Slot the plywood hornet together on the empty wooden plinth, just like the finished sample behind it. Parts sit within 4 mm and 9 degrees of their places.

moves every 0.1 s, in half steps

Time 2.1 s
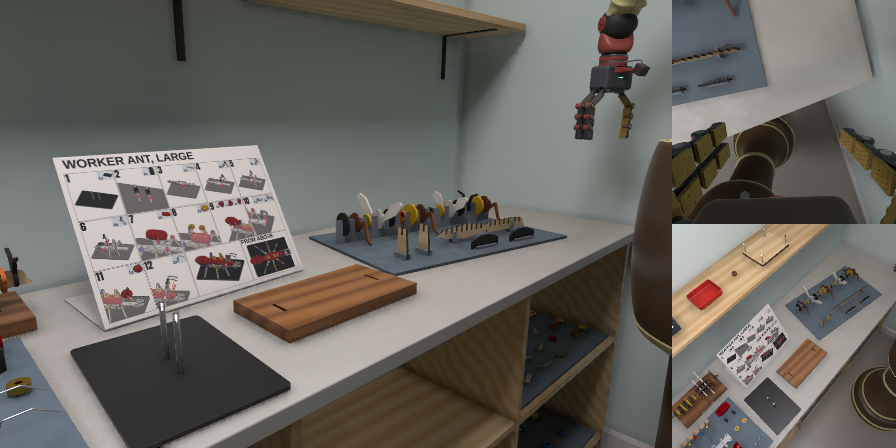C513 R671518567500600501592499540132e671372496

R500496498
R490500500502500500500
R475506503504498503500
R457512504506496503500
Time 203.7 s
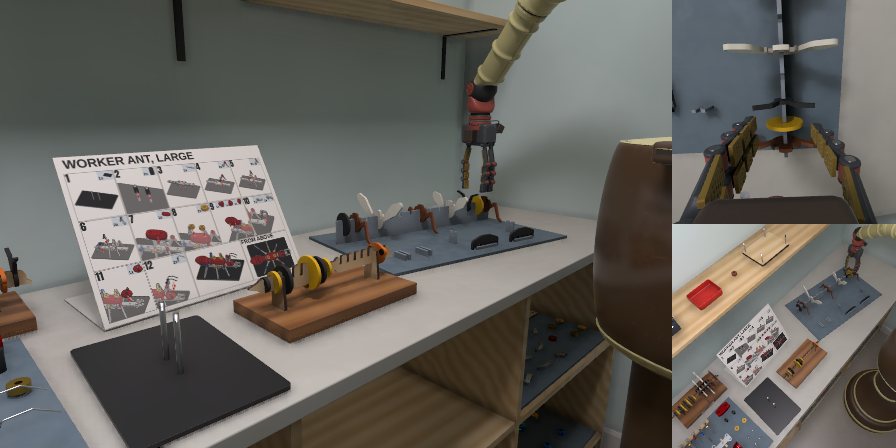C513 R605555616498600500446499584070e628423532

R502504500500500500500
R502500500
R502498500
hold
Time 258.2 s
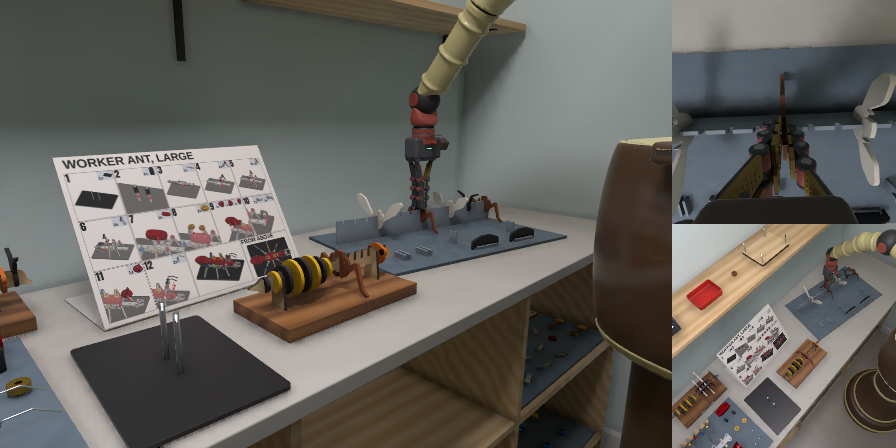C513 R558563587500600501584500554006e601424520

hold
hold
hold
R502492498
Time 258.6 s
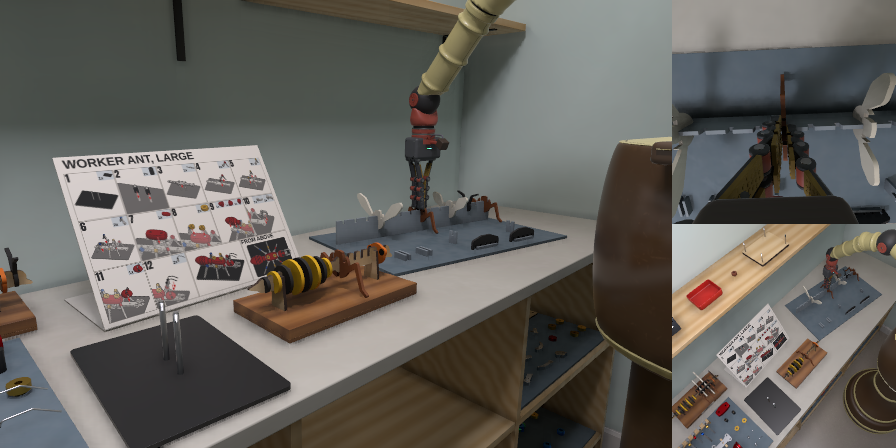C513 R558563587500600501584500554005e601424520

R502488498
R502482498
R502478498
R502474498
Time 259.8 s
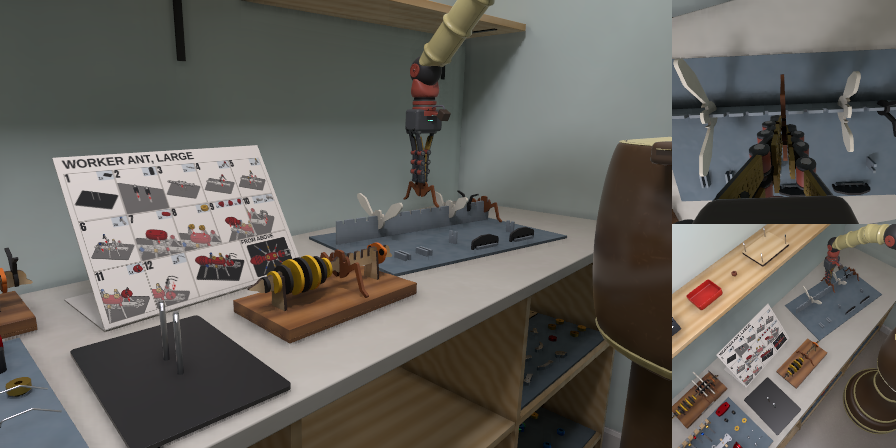C513 R558543585500600501584500554005e605410514

R512470425
R514486405
R512492401
R511494398
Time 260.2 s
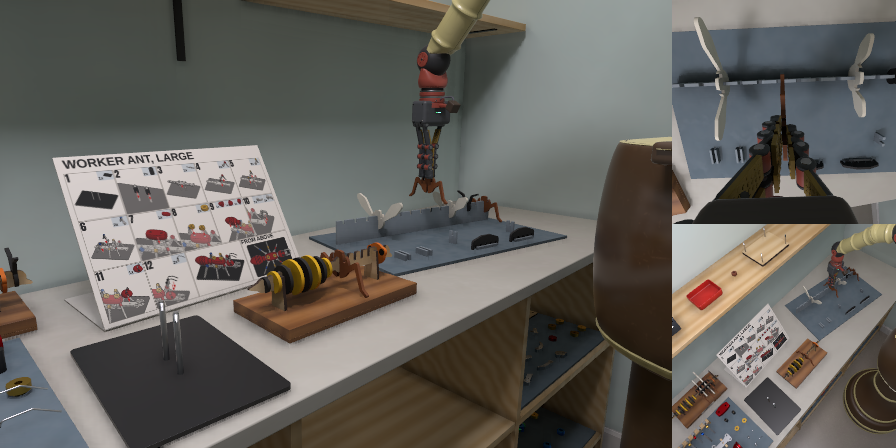C513 R560539567500600502584499554005e606399503

R509492398
R503492397
R497494396
R487494398498498500500
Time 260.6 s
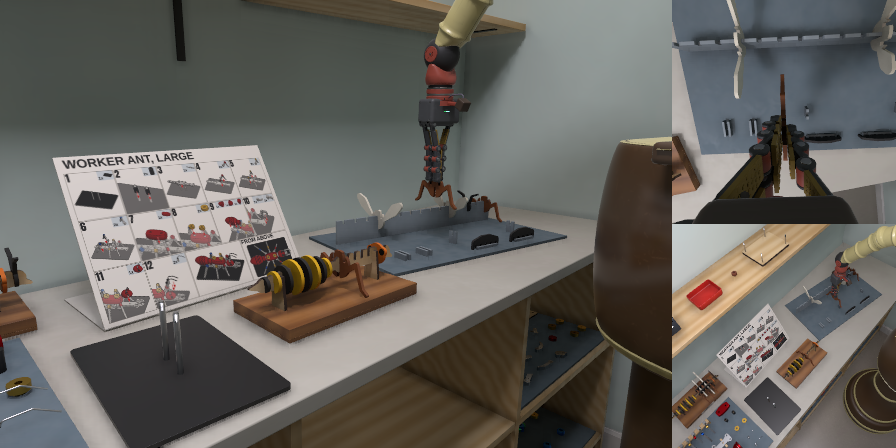C513 R560538546500600502584499554005e607391492

R476494400498496500500
R467494404498496500500
R460494409498496500500
R453496414498494502500
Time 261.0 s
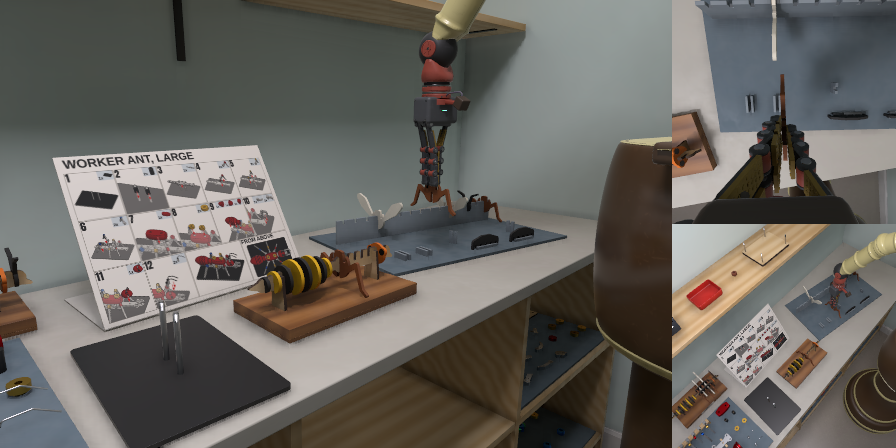C513 R553538526500600502583499556005e604387481

R447500415498494502500
R442502418498494502500
R437502421498494502500
R435500421500494502500
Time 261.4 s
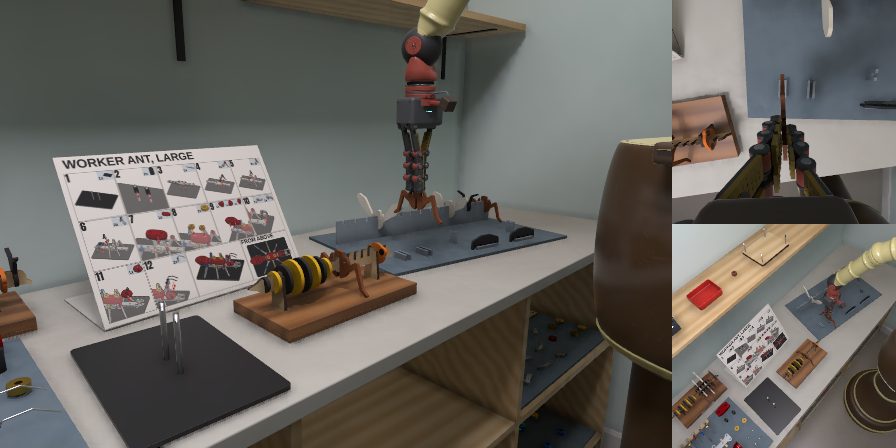C513 R541538509500600501580499560005e598388473

R436498417500494502500
R437496413500494502500
R439496415498494502500
R442496418498494502500
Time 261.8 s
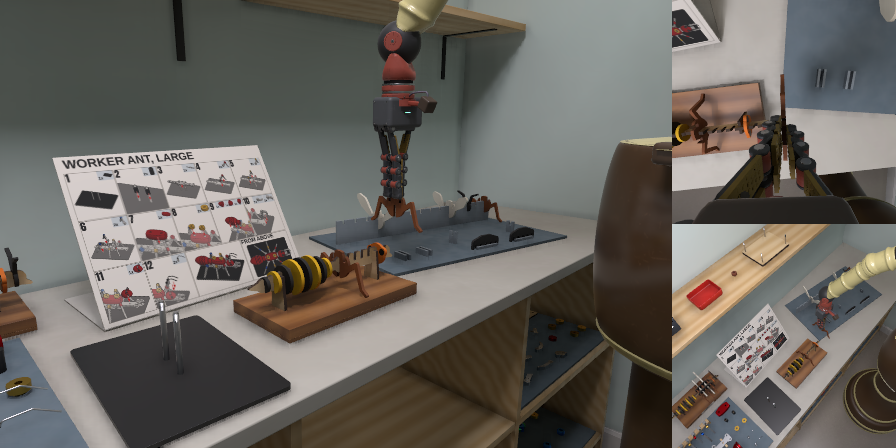C513 R528539492500600502578499563005e591389465

R445498423498494502500
R443498422498494502500
R443494424498494502500
R450496432500494500500
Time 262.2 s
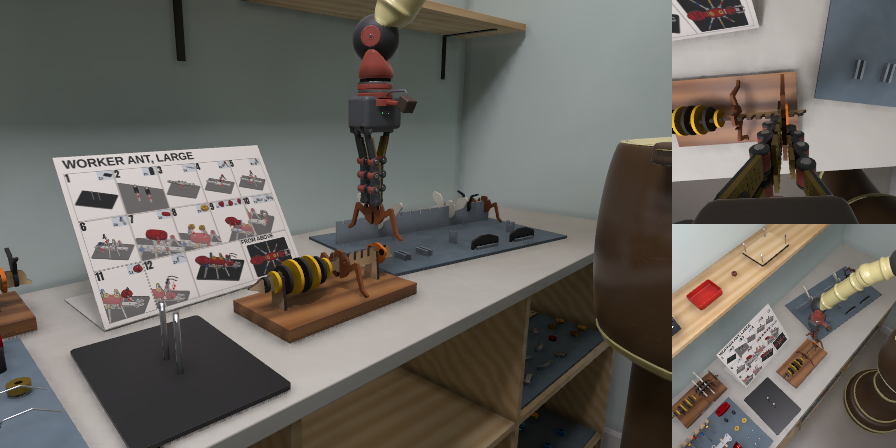C513 R516539476500600501575499566005e584391457

R462502444
R474510463500498502500
R485516481498498502500
R492518490
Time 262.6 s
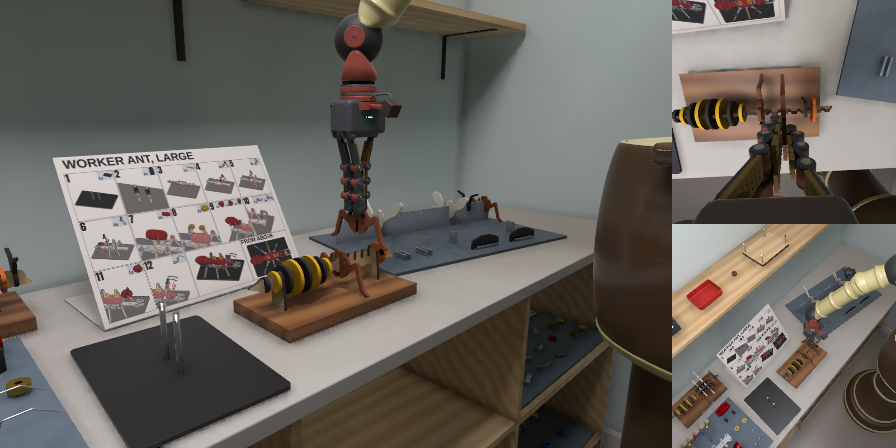C513 R509541467500600501573499568005e580395453

R495520493
R497520495
R498520498
R502516500
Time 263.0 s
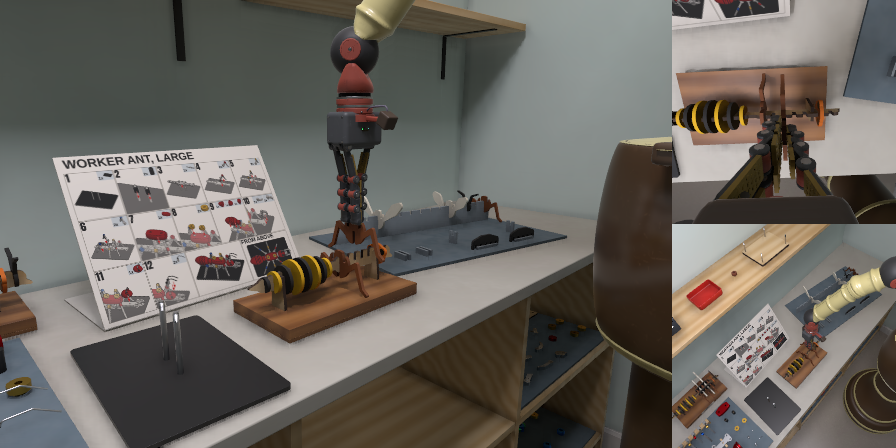C513 R508546466500600500573499568005e577398453

R502510500502500502500
R504506499
R502504498
R502500498
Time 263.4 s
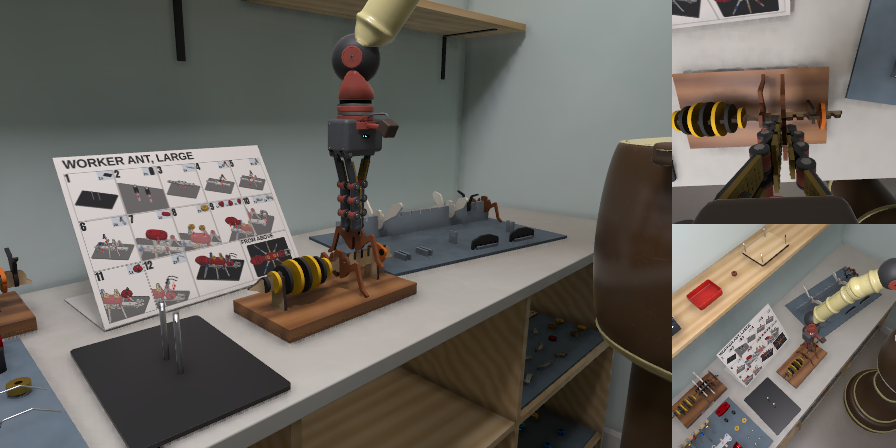C513 R508549466500600501573500568005e576399453

hold
hold
hold
R502498500
hold
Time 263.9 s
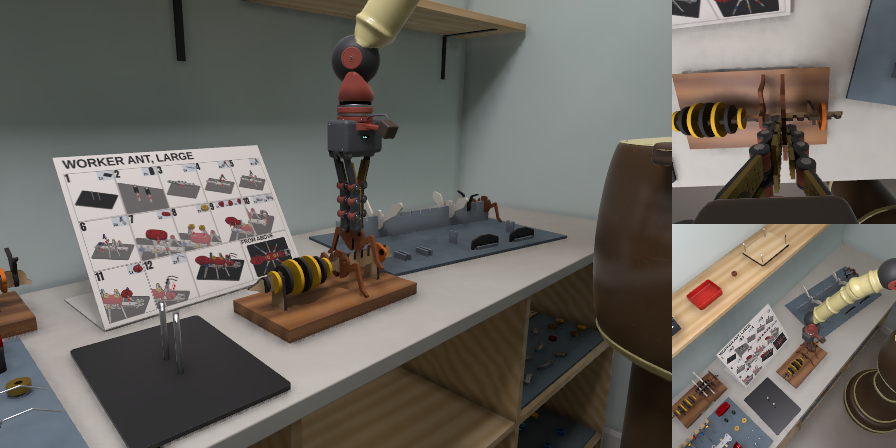C513 R507549467500600501573500568005e576400453

R502500500
R502500500
R502504500
R502504500
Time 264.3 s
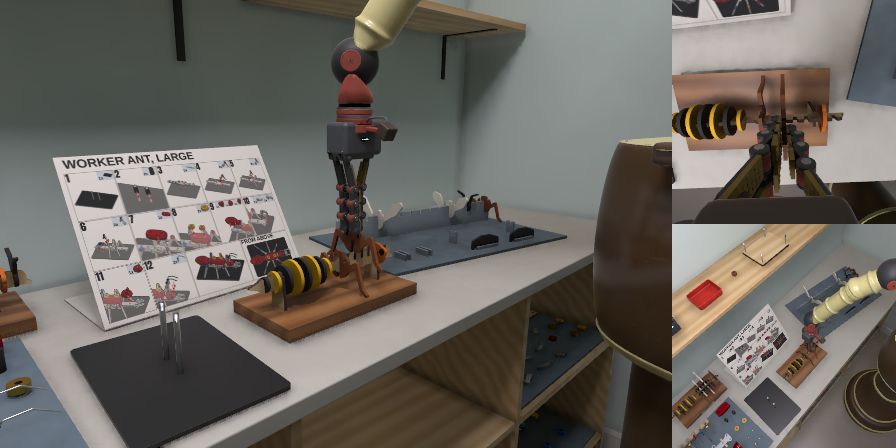C513 R507550467500600501573500568005e575400454

R502504498
R502504498
R504504499
R504504499
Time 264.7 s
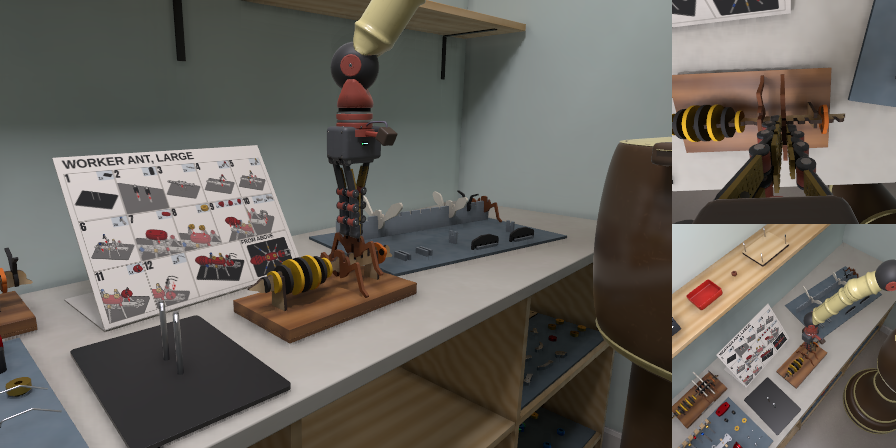C513 R507552467500600501573500568005e574402454

R504504501
R502506500
R502504500
R502504498
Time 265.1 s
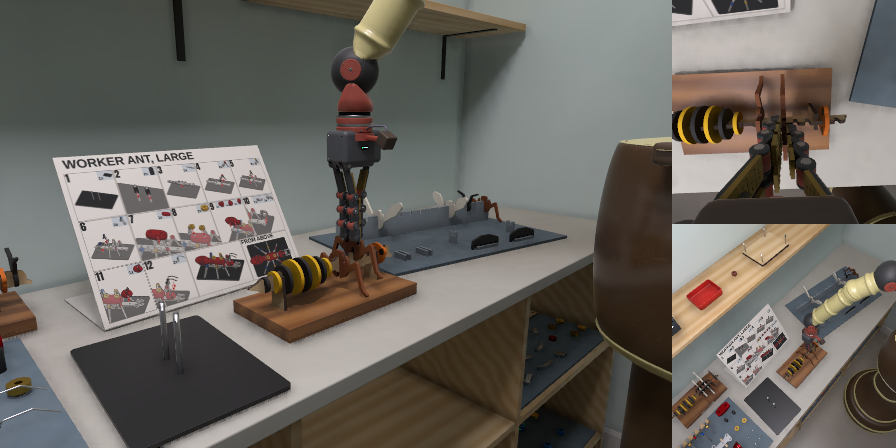C513 R507553467500600501573500568005e574403454

R502504498
R502506498
R502506498
R502508498
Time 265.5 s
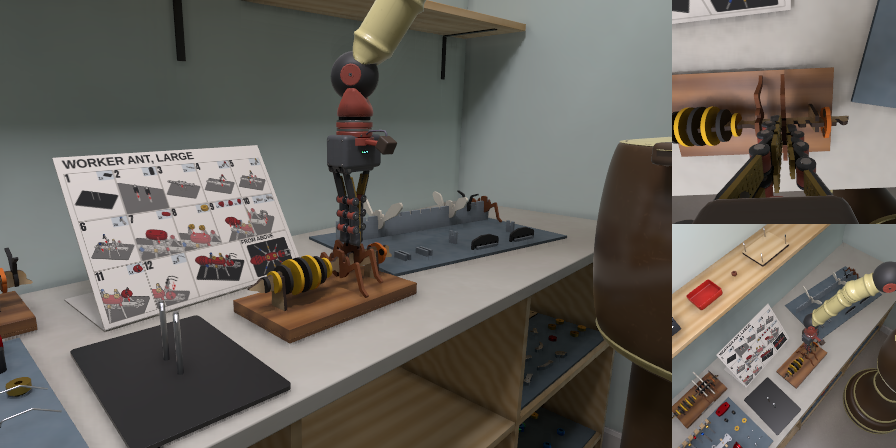C513 R507556467500600501573500568005e573404454

R502506500
R502506500
R502506500
R502506498
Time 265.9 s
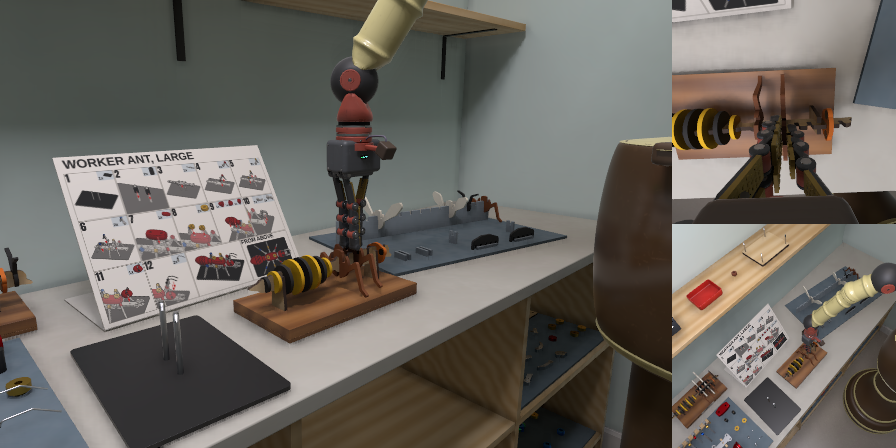C513 R507558467500600501573500568005e572405454

R502504498
R504502499
Re504524501
Re504522501
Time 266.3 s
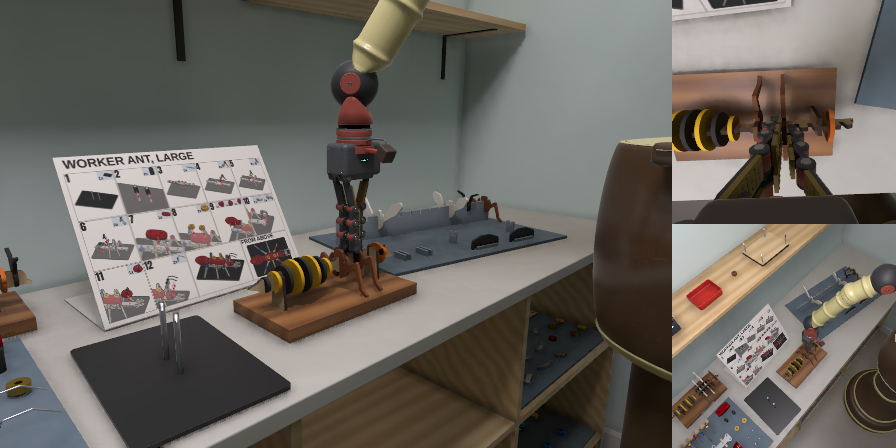C513 R507559467500600501573500568005e572407454

hold
hold
hold
R502498498500500500514
R502498498500500500508
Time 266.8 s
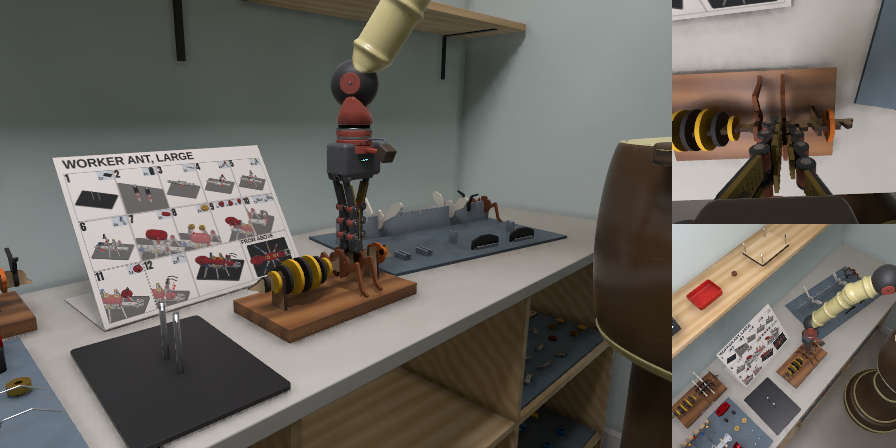C513 R507559467500600501573500568005e573407454

hold
hold
hold
hold
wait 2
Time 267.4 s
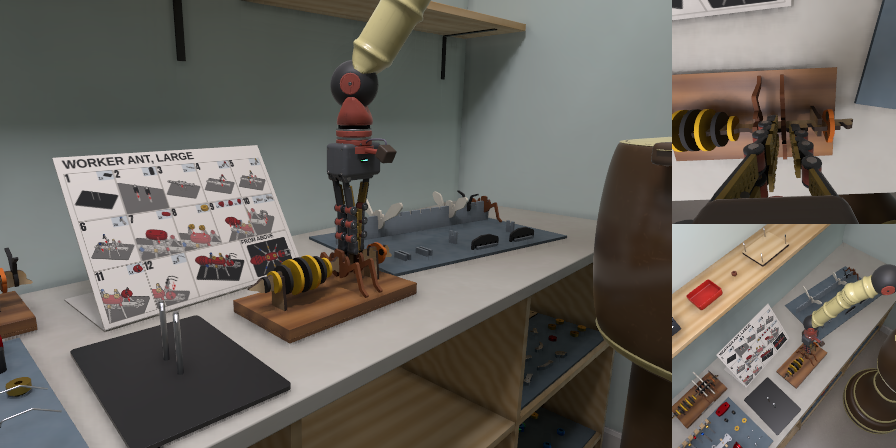C513 R507559467500600501573500568014e573407454

R502482500
R502468500
R504452503
R507446503500500500506
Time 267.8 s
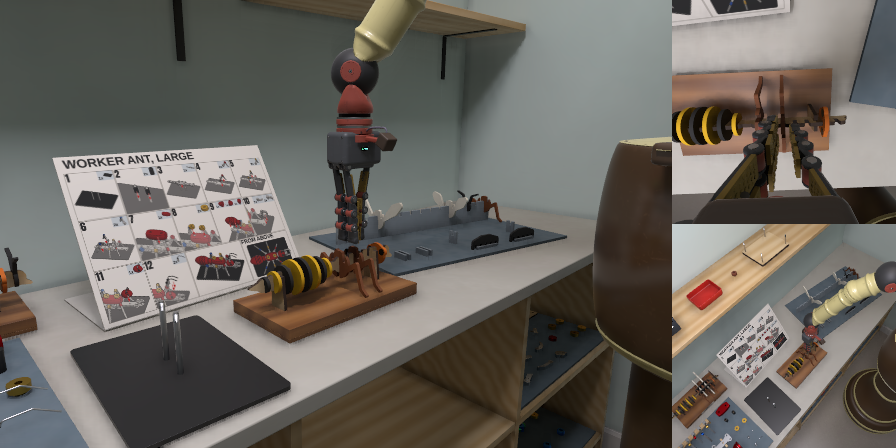C513 R507552468499600501573500568014e575404454

R515442515
R529448530500502500500
R549466554
R566484573500502500500
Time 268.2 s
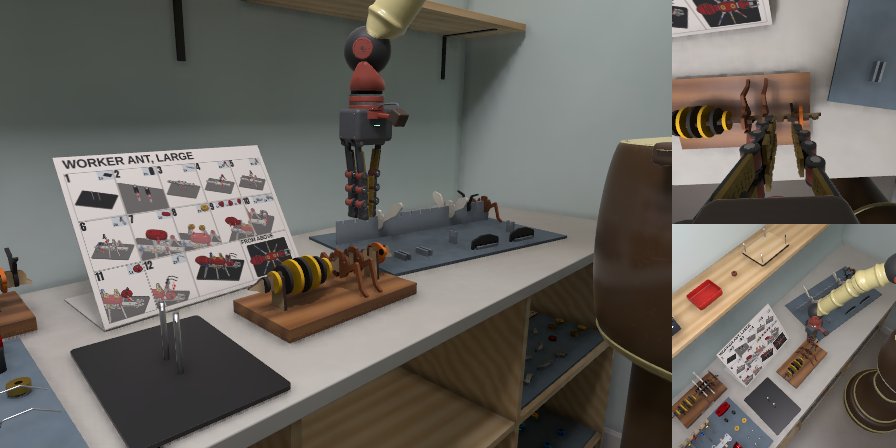C513 R514544476499600501574500568020e582396456

R574496583500504498500
R574500583500504498500
R576502583500504498500
R578502584
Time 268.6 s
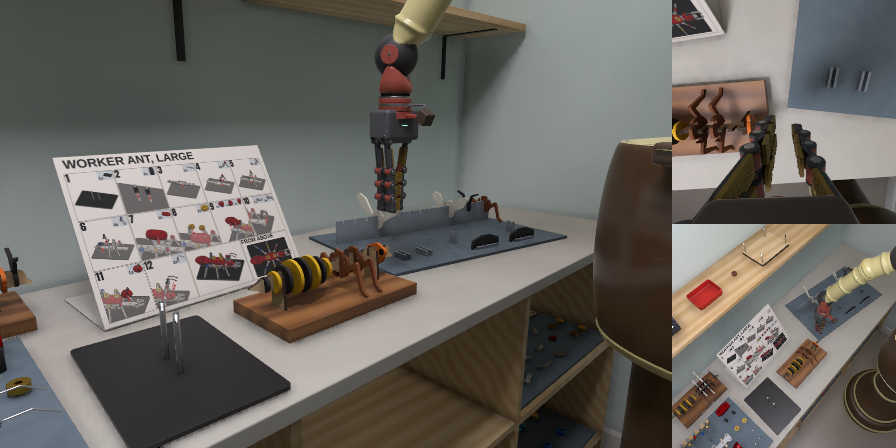C513 R529545494499600500576500565020e589393466

R578500584502504500500
R576500583
R574500585502504498500
R570500584
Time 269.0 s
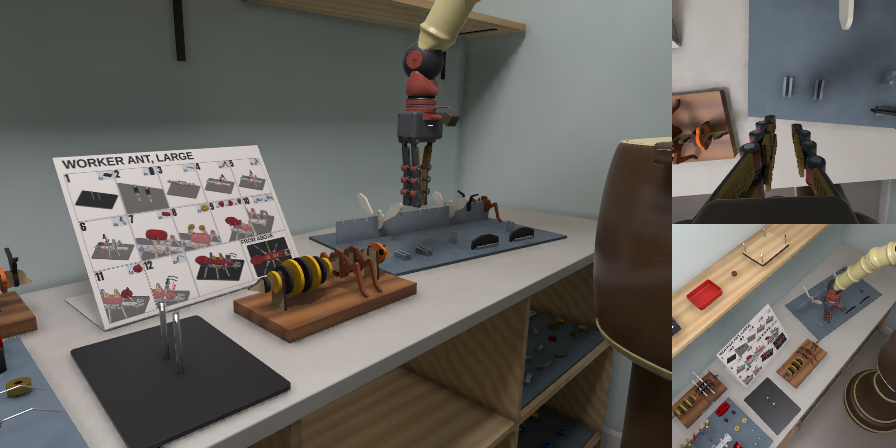C513 R545545511499600500577500563020e597392475

R570500580502504498500
R573502577
R572500581502504498500
R571498587
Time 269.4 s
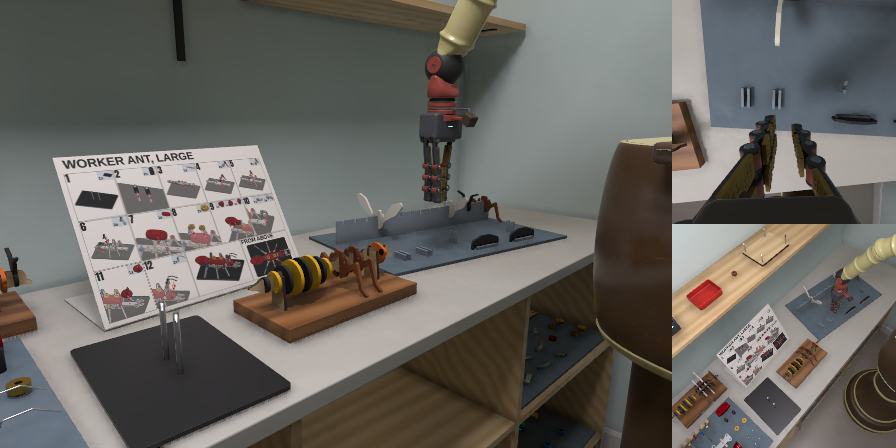C513 R559546528499600501579500561020e604392484

R568498592502504498500
R566500592
R565496589500504498500
R565492585
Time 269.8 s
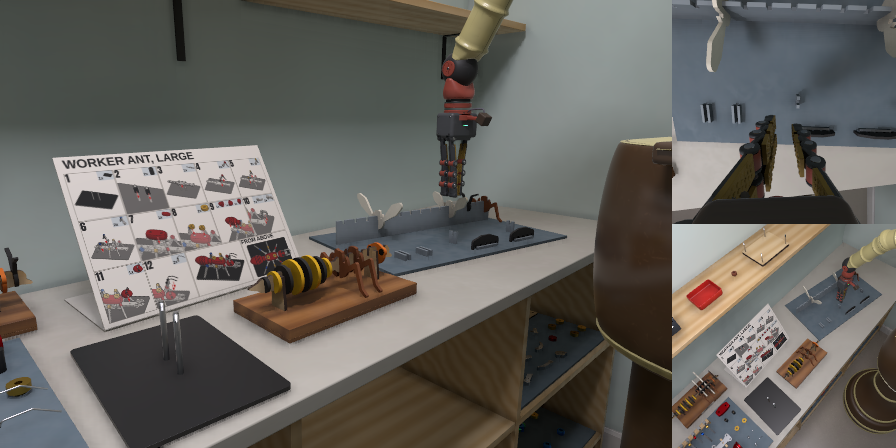C513 R572546547500600500580500560020e611394494

R563494587502502500500
R559496588502502500500
R556498590502504498500
R554500590
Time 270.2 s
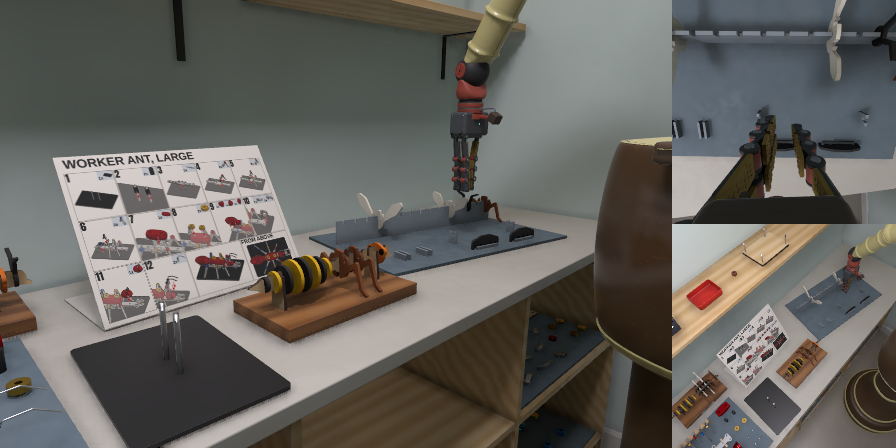C513 R584546566500600500582500558020e617397504

R556500590502502498500
R559500586
R557500588502504500500
R553502585
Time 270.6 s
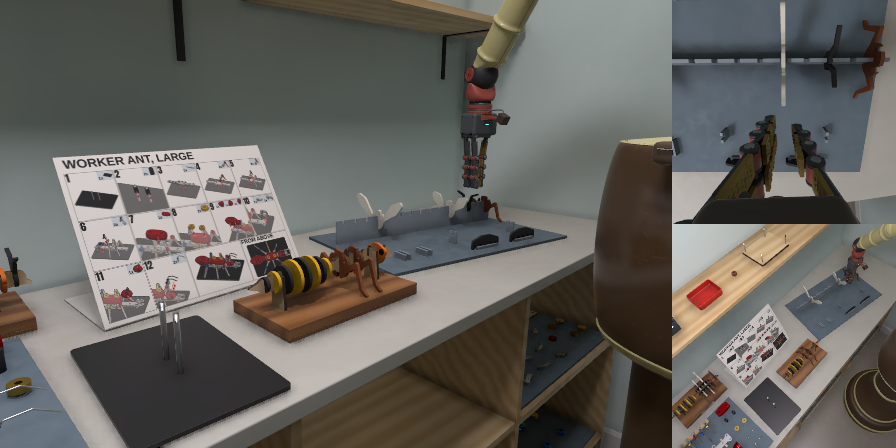C513 R595547584500600500583500556020e623403513

R551502589
R548500592502502498500
R548498592502504498500
R547496588
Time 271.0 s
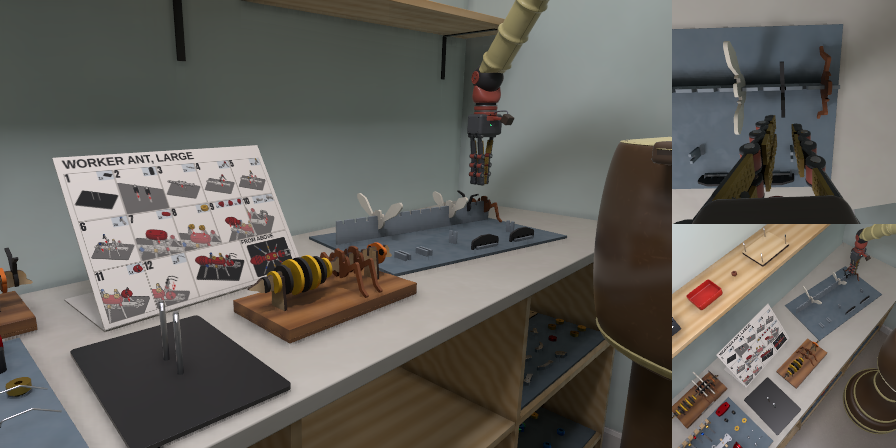C513 R605548604500600500584500555020e628411524

R546496582502502500500
R541500573502502500500
R531508553
R518512532
